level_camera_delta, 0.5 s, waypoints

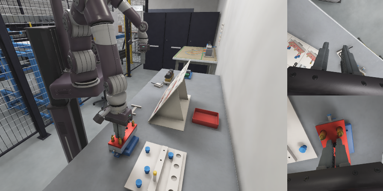R -94 417 452, 0 100 0, -91 0 41, 9. L -5 267 1035, 0 100 0, -9 0 100, 30. Base. Camera 1353, 0 47 89, 100 0 0

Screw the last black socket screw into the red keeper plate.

R500500500500587500498 L500500500500499500500 B501500501
